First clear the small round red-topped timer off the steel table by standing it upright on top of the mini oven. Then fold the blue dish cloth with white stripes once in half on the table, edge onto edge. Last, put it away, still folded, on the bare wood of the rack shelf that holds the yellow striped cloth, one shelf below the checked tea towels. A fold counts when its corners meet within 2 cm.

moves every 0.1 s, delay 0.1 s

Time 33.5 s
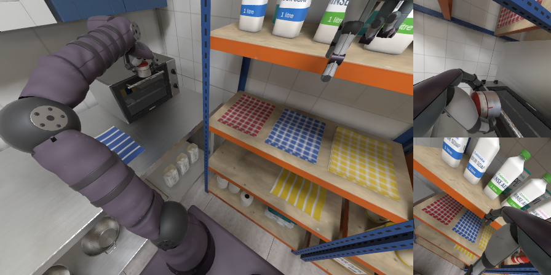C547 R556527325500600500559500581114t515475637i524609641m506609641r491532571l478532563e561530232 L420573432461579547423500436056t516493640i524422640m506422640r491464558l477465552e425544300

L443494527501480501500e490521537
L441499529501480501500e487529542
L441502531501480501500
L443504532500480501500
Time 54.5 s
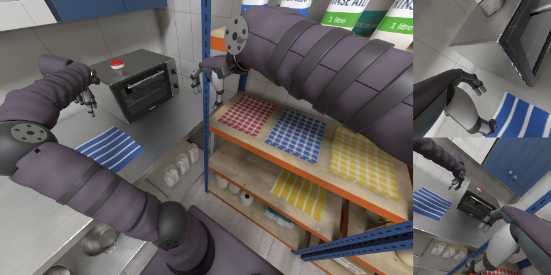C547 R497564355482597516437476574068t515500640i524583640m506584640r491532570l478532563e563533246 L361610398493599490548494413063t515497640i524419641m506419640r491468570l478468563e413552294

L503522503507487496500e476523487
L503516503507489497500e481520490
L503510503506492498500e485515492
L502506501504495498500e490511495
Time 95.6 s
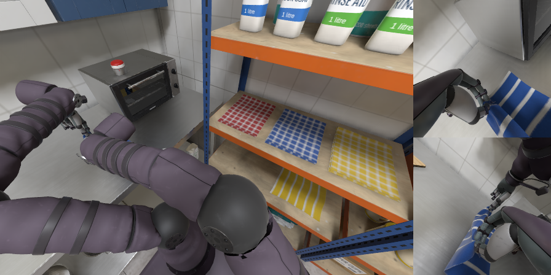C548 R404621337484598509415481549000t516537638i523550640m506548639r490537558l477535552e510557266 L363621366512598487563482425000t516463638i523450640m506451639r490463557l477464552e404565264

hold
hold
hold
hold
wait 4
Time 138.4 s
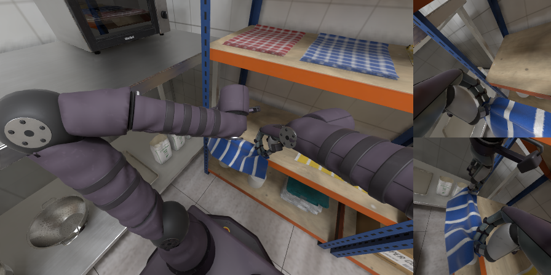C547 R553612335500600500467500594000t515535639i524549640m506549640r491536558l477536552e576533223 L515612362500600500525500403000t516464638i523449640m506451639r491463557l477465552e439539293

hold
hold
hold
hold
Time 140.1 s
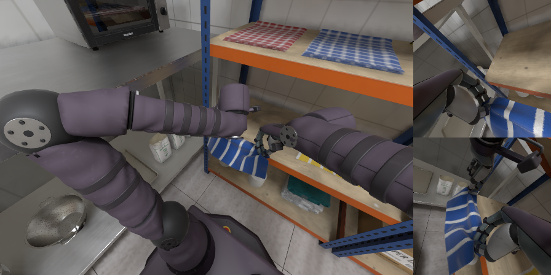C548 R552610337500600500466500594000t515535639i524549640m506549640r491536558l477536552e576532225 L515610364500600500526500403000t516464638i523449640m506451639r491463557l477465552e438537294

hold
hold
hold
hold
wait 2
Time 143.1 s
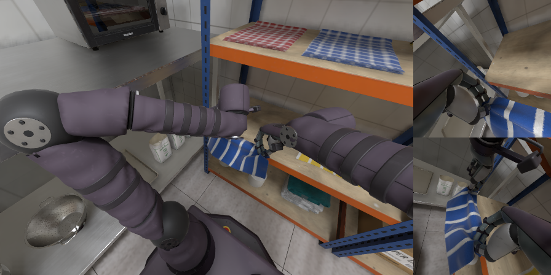C548 R552611337500600500466500594000t515535639i524549640m506549640r491536558l477536552e576532225 L515610364500600500526500403000t516464638i523449640m506451639r491463557l477465552e438537294

hold
hold
hold
hold
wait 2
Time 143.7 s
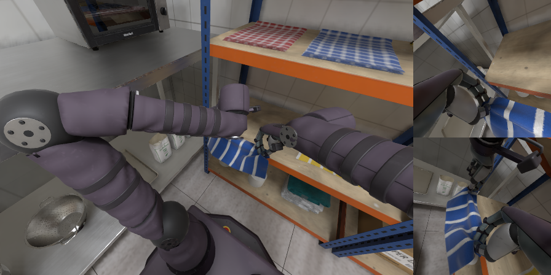C548 R552611337500600500466500594000t515535639i524549640m506549640r491536558l477536552e576532225 L515610364500600500526500403000t516464638i523449640m506451639r491463557l477465552e438537294

hold
hold
hold
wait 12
R504501505501500499500 L504501505501500499500
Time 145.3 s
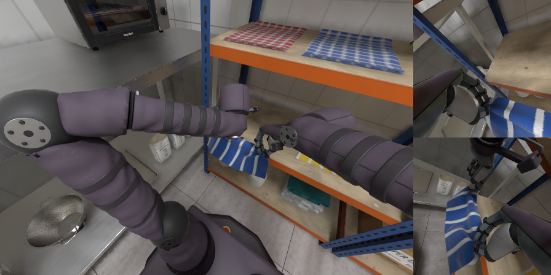C548 R552611337500600500466500594000t515535639i524549640m506549640r491536558l477536552e576532225 L515610364500600500526500403000t516464638i523449640m506451639r491463557l477465552e438537294

R509504513503500498500 L509504513503500498500
R518509525505500497500 L517509525505500496500
R525513536508500495500 L525513535508500495500
R531516543509500494500 L531515543509500493500
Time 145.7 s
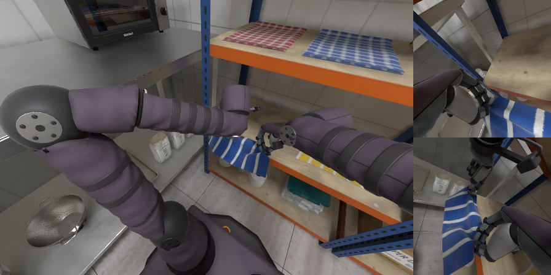C548 R555612341502600503466498594000t515535639i524549640m506549640r491536558l477536552e577532228 L517612368502600503526502404000t516464638i523449640m506451639r491463557l477465552e442536295

R534517547510500493500 L533517546510500493500
R535518548511500492500 L534517547511500492500
R534518547511500492500 L533517547511500492500
R532516545510500493500 L532516545511500492500
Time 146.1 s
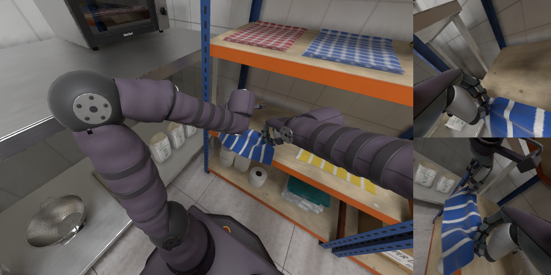C548 R568618359510598514465490593000t515536639i524549640m506549640r491536558l477536552e577534239 L529618385510598514527511404000t516464638i523449640m506451639r491463557l477465552e455534301

R531515543510500493500 L530516542510500493500
R530515541510500494500 L530515541509500493500
R530515541509500494500 L529515540509500493500
R530514541509500494500 L529515540509501493500
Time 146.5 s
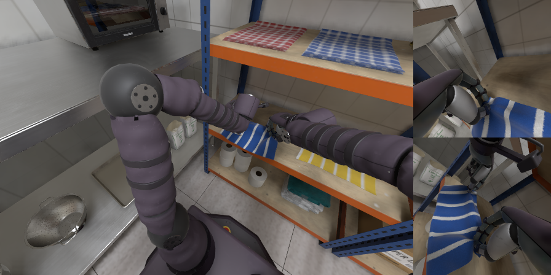C548 R578624374517595525464483592000t515536639i524548640m506549640r491536558l477536552e576537251 L540624401517595525528519406000t516464638i523449640m506451639r491463557l477465552e468534308

R530514540509500493500 L529515540509501494500
R529515539509500493500 L529515540509500494500
R527516537509500494500 L528515538509500494500e537516524
R524516534508500495500 L525516534508500494500e533517523
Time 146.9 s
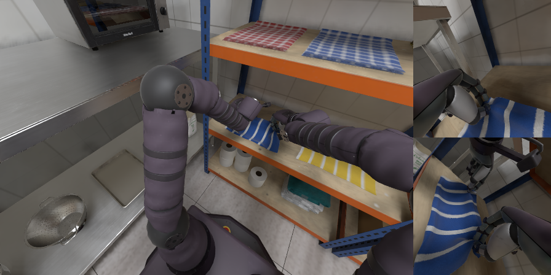C548 R588629388524591533463477590000t515536639i524548641m506549640r491536558l477536552e574542263 L550629415523591534529526408000t516464638i523449640m506451639r491463557l477465552e481538317

R521518528507501495500 L521518528507500495500e528517521
R515519520 L515519521505500496500e521516519
R509519513504500498500 L509520513504500497500e516514515
R505516506 L505516506e510510511
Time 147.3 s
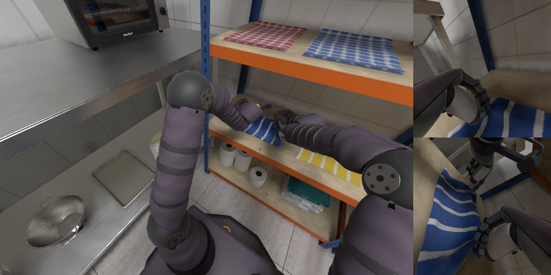C548 R594635397528588539462473588000t515536639i524549641m506549640r491536558l477536552e571548274 L556634424527588539531531410000t516464638i523449640m506451639r491463557l477465552e491543324

R502513502 L502512502
hold
R500503499 L500502499
hold
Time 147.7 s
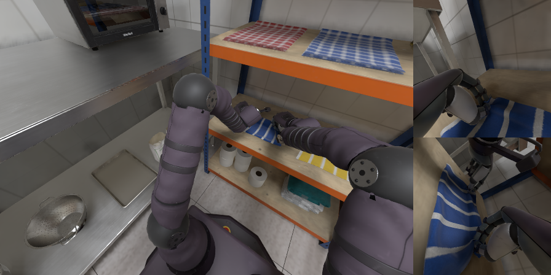C548 R596639399528587541462471588000t515536639i524549641m506549640r491536558l477536552e570550278 L557639425529587541531532411000t516464638i523449640m506451639r491463557l477465552e493546326

hold
hold
hold
hold
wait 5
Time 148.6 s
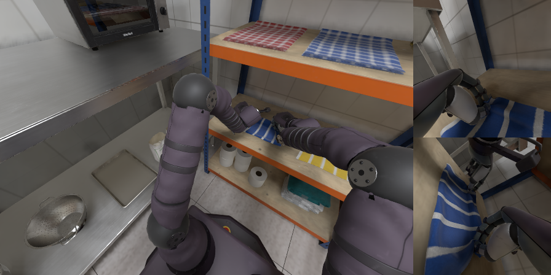C548 R595639399528587541462471588000t515536639i524549641m506549640r491536558l477536552e570550278 L557639425529586541531532411000t516464638i523449640m506451639r491463557l477465552e493546327

hold
hold
hold
hold
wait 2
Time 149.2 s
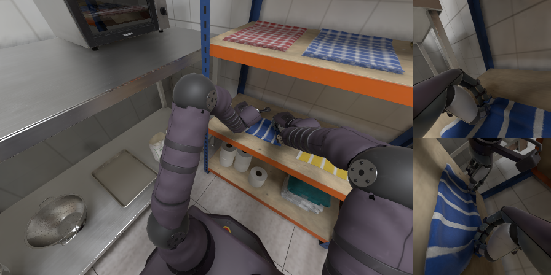C548 R595639399528587541462471588000t515536639i524549641m506549640r491536558l477536552e570550278 L557639425529586541531532411000t516464638i523449640m506451639r491463557l477465552e493546327

hold
hold
hold
hold
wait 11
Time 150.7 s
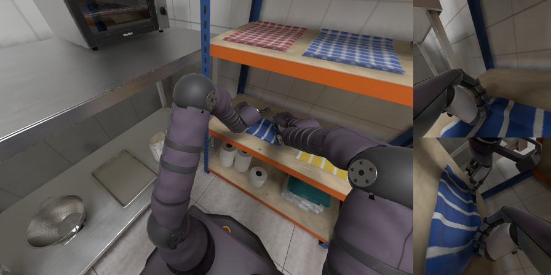C548 R595639399528587541462471588000t515536639i524549641m506549640r491536558l477536552e570550278 L557639425529586541531532411000t516464638i523449640m506451639r491463557l477465552e493546327

hold
hold
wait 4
R500499499
L500498500
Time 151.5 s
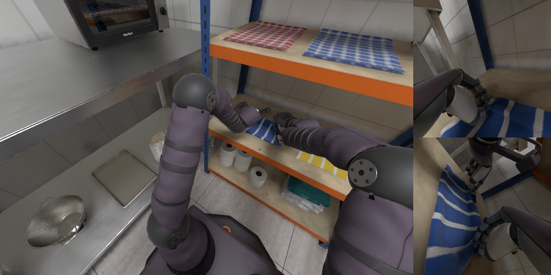C548 R595639399528587541462471588000t515536639i524549641m506549640r491536558l477536552e570550278 L557639425529586541531532411000t516464638i523449640m506451639r491463557l477465552e493546327

R501499498t501510497i498495498m500495498r500499501l500499501 L499499501t500493498i499505499m500503499r500501502l500500501
R501499497t500505499i499498499m500498499r500498505l501498505 L499499502t499498500i500502500m501500500r500502506l500502505
R501499496t500495501i500506500m500505500r500498506l501495508 L499499503t499506501i500497500m500495501r500503509l501504507
R501499495t500496501i500504500m500503500r500497509l501497507 L499499503t499504501i500498500m500497501r500501508l500502506
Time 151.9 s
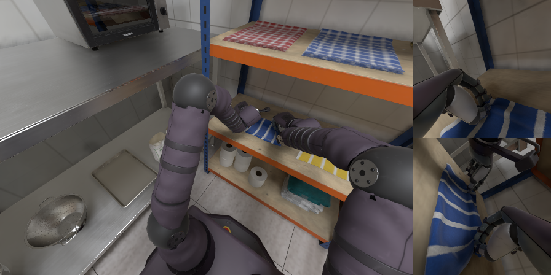C548 R596639398528587541462471588000t515535639i524549641m506550640r491535561l477534555e570550278 L557639426529586541531532411001t516465639i523449640m507450639r491465561l478466555e493546327

R501499496t500488500i500510500m500509500r500498508l500499506 L499499503t499511501i500492501m500491501r500501506l500501506
R502499496t500495500i500504500m500503500 L499499503t499504501i501497501m500497501r500502504
R502499496t500492500i500507500m500507500l500500502 L499499503t500508500i500493500m500493500r500502503
R502499496t500499500i500501500m500501500 L499499502t500500499i500499500m500499500
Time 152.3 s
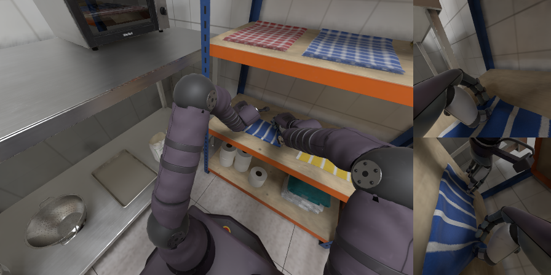C548 R596639397528587541462471588016t515527639i524557640m506557640r491532570l478532562e570550277 L557639427529586541531532411016t515473640i524443641m506443641r491468569l478468562e493546327

R501499496t500493500i500506500m500507500 L499499502t500506500i500493500m500493500
R501499496t500499500i500501500m500501500 L499499502t500501500i500499500m500499500
R501499496t500493500i500507500m500507500 L498499503t500508500i500493500m500493500
R501499496t500499500i500502500m500501500 L498498503t500501500i500499500m500499500
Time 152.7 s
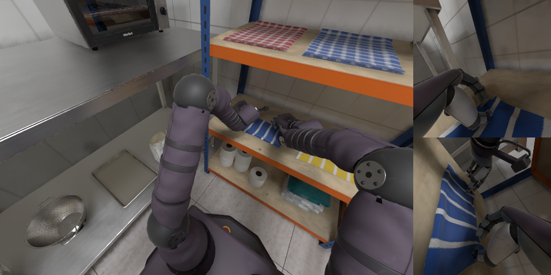C548 R597639396528587541462471588025t515522640i524562640m506562640r491532570l478532563e570549276 L556639428529587541531532411025t515478640i524438641m506438641r491468570l478468563e493547328

R501491496t500495500i500505500m500505500 L499491502t500505500i500495500m500495500
R501480497 L500480501
R501473498 L500473500
R500475499 L500474500
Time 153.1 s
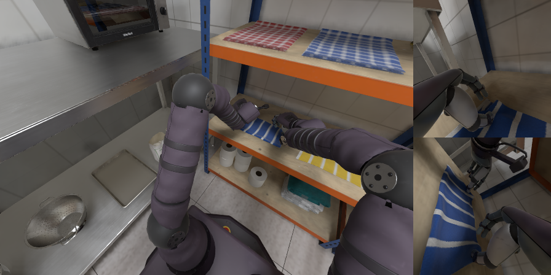C548 R597636395528587541462471588035t515517640i524567640m506567640r491532570l478532563e571548274 L556636429529586541531532411035t515483640i524433641m506433641r491468570l478468563e492546327

R500482499 L500481500
R499490499
R500495499 L500495499
hold
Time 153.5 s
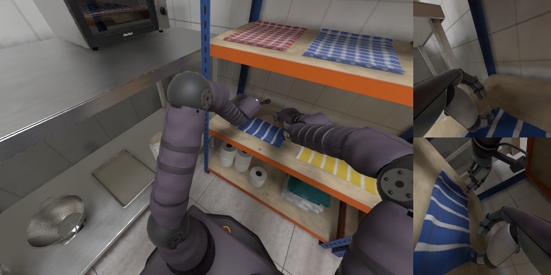C548 R597631395528587541462471588036t515517640i524567640m506568640r491532570l478532563e573546271 L556630429529587541531532411036t515483640i524433641m506432641r491468570l478468563e490544325

hold
hold
hold
hold
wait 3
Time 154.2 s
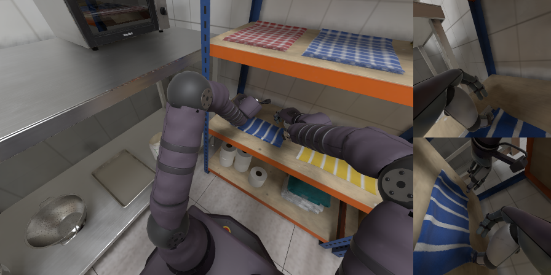C548 R597630395528587541462471588036t515517640i524567640m506568640r491532570l478532563e573546271 L556630429529586541531532411036t515483640i524433641m506432641r491468570l478468563e490544325

hold
hold
hold
hold
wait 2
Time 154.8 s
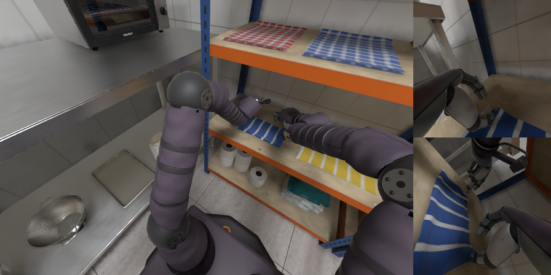C548 R597630395528587541462471588036t515517640i524567640m506568640r491532570l478532563e573546271 L556630429529586541531532411036t515483640i524433641m506432641r491468570l478468563e490544325

hold
hold
hold
hold
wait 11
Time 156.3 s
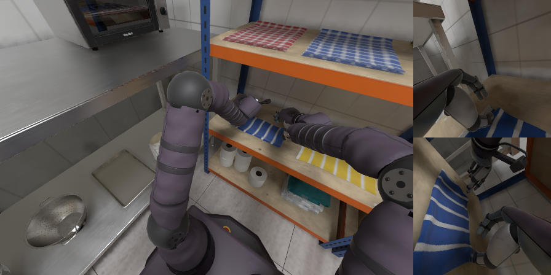C548 R597630395528587541462471588036t515517640i524567640m506568640r491532570l478532563e573546271 L556630429529586541531532411036t515483640i524433641m506432641r491468570l478468563e490544325

hold
hold
hold
hold
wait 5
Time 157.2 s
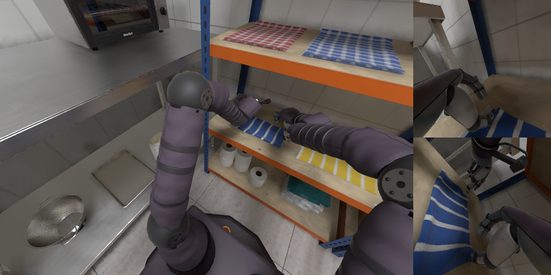C548 R597630395528587541462471588036t515517640i524567640m506568640r491532570l478532563e573546271 L556630429529586541531532411036t515483640i524433641m506432641r491468570l478468563e490544325

hold
hold
hold
hold
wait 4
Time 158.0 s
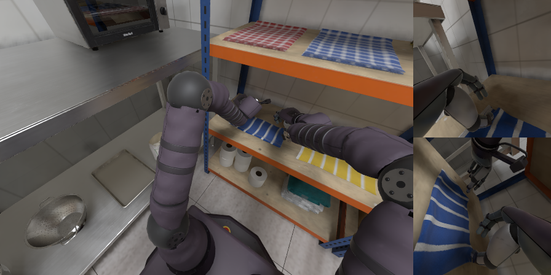C548 R597630395528587541462471588036t515517640i524567640m506568640r491532570l478532563e573546271 L556630429529586541531532411036t515483640i524433641m506432641r491468570l478468563e490544325

hold
hold
hold
hold
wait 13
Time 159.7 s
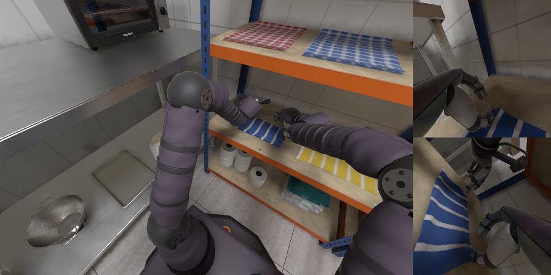C548 R597630395528587541462471588036t515517640i524567640m506568640r491532570l478532563e573546271 L556630429529586541531532411036t515483640i524433641m506432641r491468570l478468563e490544325

hold
hold
hold
hold
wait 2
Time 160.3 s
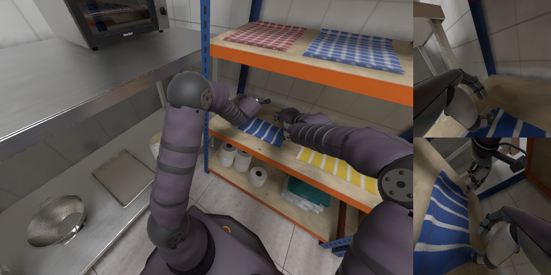C548 R597630395528587541462471588036t515517640i524567640m506568640r491532570l478532563e573546271 L556630429529586541531532411036t515483640i524433641m506432641r491468570l478468563e490544325

hold
hold
hold
hold
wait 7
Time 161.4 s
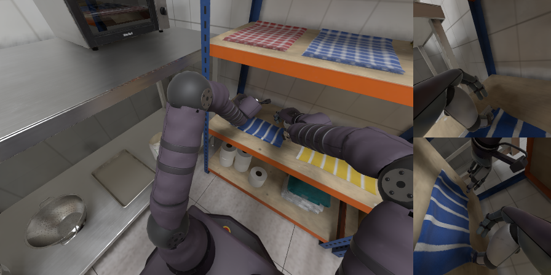C548 R597630395528587541462471588036t515517640i524567640m506568640r491532570l478532563e573546271 L556630429529586541531532411036t515483640i524433641m506432641r491468570l478468563e490544325

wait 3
R496497494499500500500 L495496493498500501500
R491494487497500502500 L489493485497500502500
R482488475494500504500 L480488472494500504500
R476483465492500505500 L472484461492500506500
R471481458490500506500 L467481453490500507500
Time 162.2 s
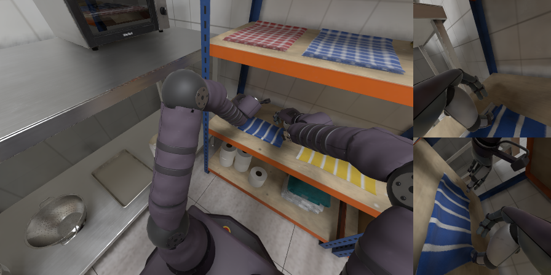C548 R594629391526588538462473589036t515517640i524567640m506568640r491532570l478532563e574544267 L553629425527588538531530410036t515483640i524432641m506432641r491468570l478468563e487542322

R468480455489500507500 L464480449489500508500
R468480453489500508500 L464481447489501508500
R469479452489500508500 L463481447489501508500
R471478450489500508500 L463480448488500509500
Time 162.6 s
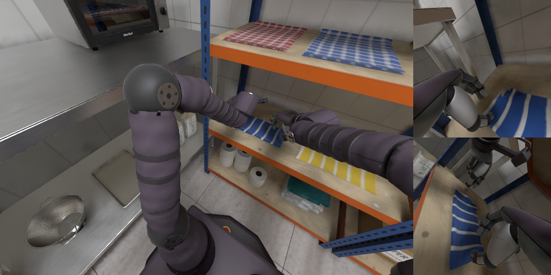C548 R584623376520594528464480591036t515517640i524567640m506568640r491532570l478532563e578538254 L541623409520594528528522407036t515483640i524432641m506432641r491468570l478468563e473535312

R473478447488500508500 L464479449488500509500
R476478444488500508500 L465478449488500509500
R478477442488500508500 L465478450488500509500
R479477441488499508500 L465477451488500508500
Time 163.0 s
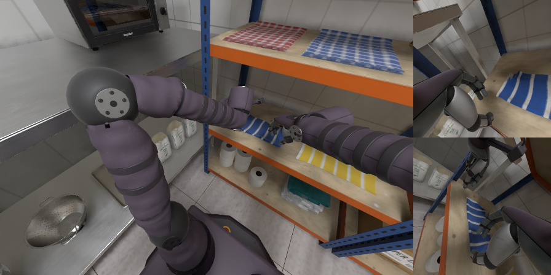C548 R575616359511598516466489593036t515517640i524567640m506568640r491532570l478532563e581535239 L529616391511598516527513404036t515483640i524432641m506432641r491468570l478468563e457534303

R481478443489499508500 L467478453489500508500
R485482452490500507500 L473482461491500507500
R489487465493500505500 L480487471493500506500
R493492480495500503500 L489492483495500504500
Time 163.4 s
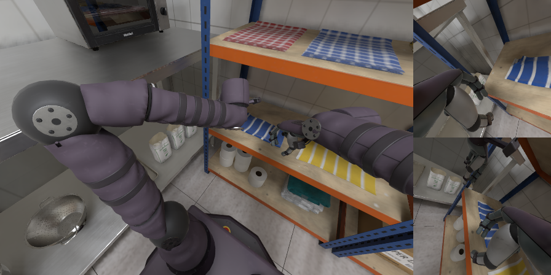C548 R569609340503600504466497594036t515517640i524567640m506568640r491532570l478532563e580533225 L518609375503600504526503404036t515483640i524432641m506432641r491468570l478468563e444535296

R496496490 L495495492
hold
hold
hold
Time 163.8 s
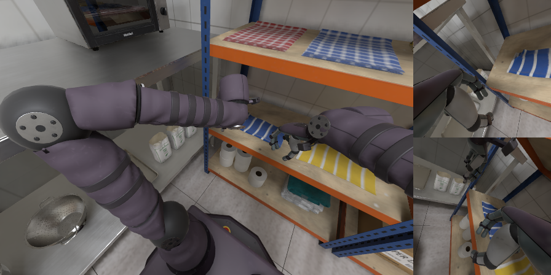C548 R567608334501600500466500594036t515517640i524567640m506568640r491532570l478532563e579532221 L515608371500600500526500403036t515483640i524432641m506432641r491468570l478468563e442536295

hold
hold
hold
hold
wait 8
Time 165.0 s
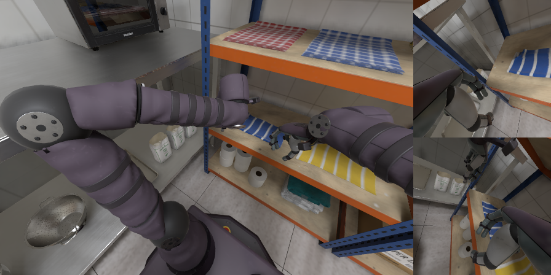C548 R567608334501600500466500594036t515517640i524567640m506568640r491532570l478532563e579532221 L515607371500600500526500403036t515483640i524432641m506432641r491468570l478468563e442536295

hold
hold
hold
hold
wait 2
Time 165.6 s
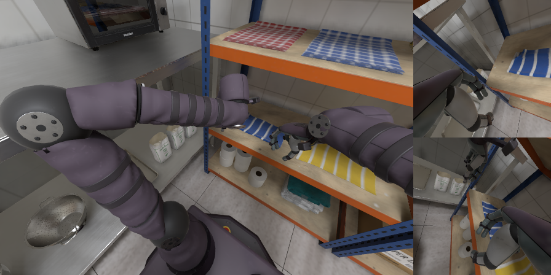C548 R567608334501600500466500594036t515517640i524567640m506568640r491532570l478532563e579532221 L515607371500600500526500403036t515483640i524432641m506432641r491468570l478468563e442536295

hold
hold
hold
hold
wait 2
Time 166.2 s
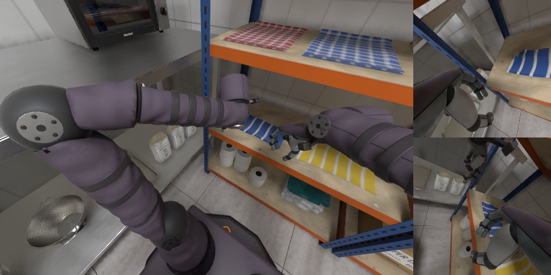C548 R567608334501600500466500594036t515517640i524567640m506568640r491532570l478532563e579532221 L515607371500600500526500403036t515483640i524432641m506432641r491468570l478468563e442536295

hold
hold
hold
hold
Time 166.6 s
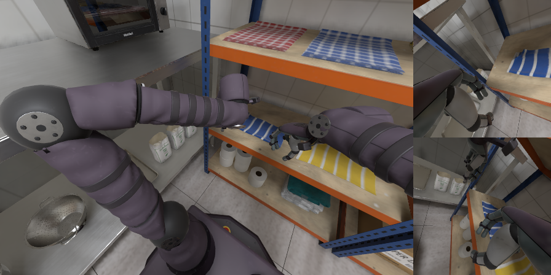C548 R567608334501600500466500594036t515517640i524567640m506568640r491532570l478532563e579532221 L515607371500600500526500403036t515483640i524432641m506432641r491468570l478468563e442536295

hold
hold
hold
hold
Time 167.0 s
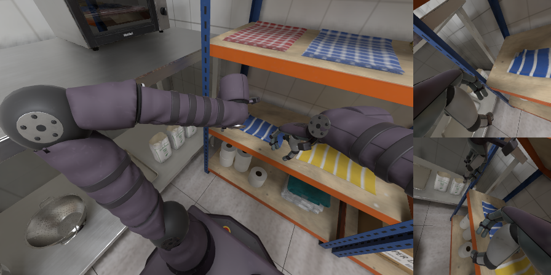C548 R567608334501600500466500594036t515517640i524567640m506568640r491532570l478532563e579532221 L515607371500600500526500403036t515483640i524432641m506432641r491468570l478468563e442536295

done
